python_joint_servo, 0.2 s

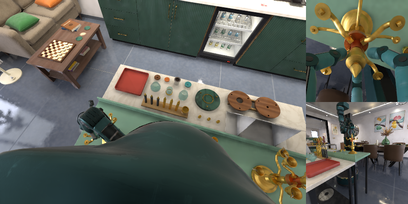R joints -68 5 122 10 -88 167, 198 343 1040, 0 0 -100, -11 -99 0, 39, tips 0 -28 152, 25 14 153, -24 14 152. Torso joints 844. Base. Camera 91 18 1719, 44 13 -89, 28 -96 0
arm.servo_j([-1.184, 0.086, 2.130, 0.182, -1.536, 2.922])
arm.gripper.move(0.039)
arm.move_thumb(0.000, -0.028, 0.152)
arm.move_index(0.025, 0.014, 0.153)
arm.move_middle(-0.024, 0.014, 0.152)
torso.move(0.844)
base.move(0.000, 0.000, 0.000)

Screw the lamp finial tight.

arm.servo_j([-1.163, 0.094, 2.122, 0.265, -1.558, 2.806])
arm.gripper.move(0.041)
arm.move_thumb(0.000, -0.029, 0.152)
arm.move_index(0.025, 0.015, 0.153)
arm.move_middle(-0.025, 0.014, 0.153)
